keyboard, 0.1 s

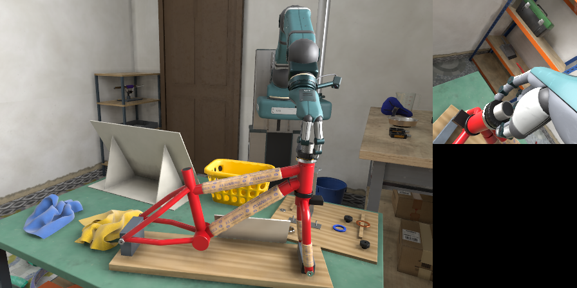R 205 187 664, 0 100 0, -15 0 -99, 17, tips 1 24 124, 29 67 125, 6 45 71. Base. Camera 1234, 0 26 97, 100 -2 0

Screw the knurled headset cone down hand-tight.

> thumb -4 -5 0 index 2 5 1
